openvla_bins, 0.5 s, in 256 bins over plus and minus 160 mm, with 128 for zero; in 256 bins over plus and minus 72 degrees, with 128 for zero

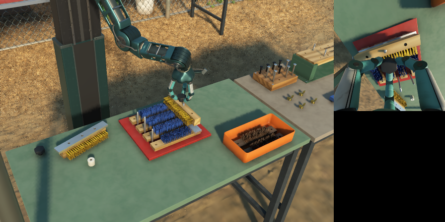R 64 -64 1539, -4 79 61, -30 57 -76, 33, tips 0 -26 152, 21 12 152, -21 12 152. Base. Camera 1044, 4 -79 -61

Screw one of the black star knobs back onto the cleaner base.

137 128 143 129 104 110 31 128 128 128 128 128 127 129 129 127 128 128 128
